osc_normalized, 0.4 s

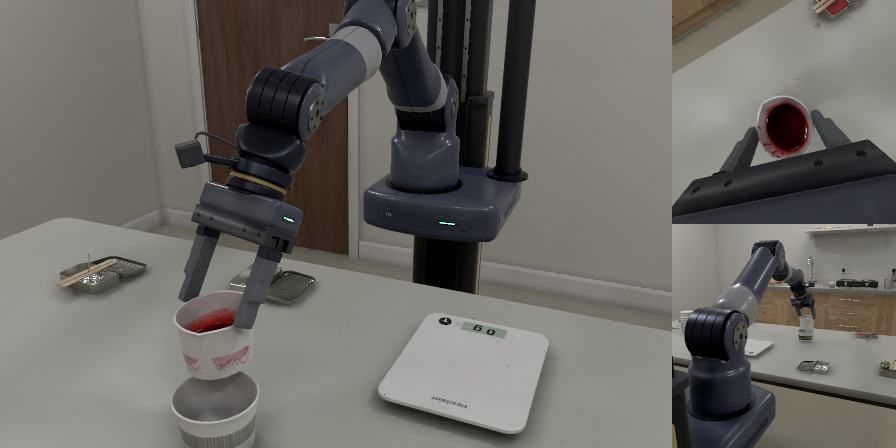R 814 15 151, 49 -13 -86, -23 -97 2, 77. Camera 1274 380 453, -84 -41 -35, -43 90 -1

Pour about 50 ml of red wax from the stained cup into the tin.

[-0.459, -0.200, 0.010, -0.031, 0.138, -0.108, -0.33]
